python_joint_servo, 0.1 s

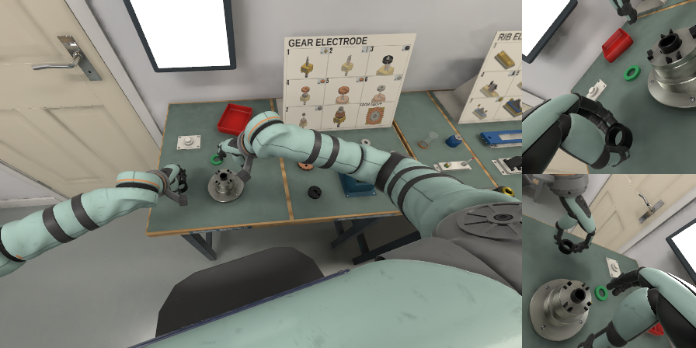R joints 38 35 -46 120 60 -94 62, 415 -54 935, 0 0 -100, 82 57 0, 77, tips 13 -5 104, 20 84 105, 5 84 105. L joints 45 47 -67 114 42 -77 87, 436 112 864, 3 0 -100, -96 29 -3, 28, tips 13 -19 105, 20 -60 105, 5 -58 106. Torso joints 313. Base. Head -17 56. Camera 90 -19 1426, 48 -17 -86, -30 -96 2
right.servo_j([0.669, 0.609, -0.807, 2.087, 1.049, -1.637, 1.086])
right.gripper.move(0.077)
right.move_thumb(0.013, -0.005, 0.104)
right.move_index(0.020, 0.084, 0.105)
right.move_middle(0.005, 0.084, 0.105)
left.servo_j([0.783, 0.826, -1.176, 1.995, 0.727, -1.336, 1.522])
left.gripper.move(0.028)
left.move_thumb(0.013, -0.019, 0.105)
left.move_index(0.020, -0.060, 0.105)
left.move_middle(0.005, -0.058, 0.106)
torso.move(0.313)
base.move(0.000, 0.000, 0.000)
head.move(-0.300, 0.978)

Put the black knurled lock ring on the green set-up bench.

right.servo_j([0.688, 0.517, -0.858, 2.018, 0.976, -1.632, 1.106])
right.move_thumb(0.013, -0.006, 0.104)
right.move_index(0.020, 0.083, 0.105)
right.move_middle(0.006, 0.084, 0.105)
left.servo_j([0.749, 0.816, -1.194, 1.941, 0.660, -1.249, 1.477])
left.gripper.move(0.013)
left.move_thumb(0.014, -0.035, 0.100)
left.move_index(0.019, -0.052, 0.103)
left.move_middle(0.005, -0.050, 0.103)
base.move(0.000, 0.000, 0.001)
head.move(-0.298, 0.978)
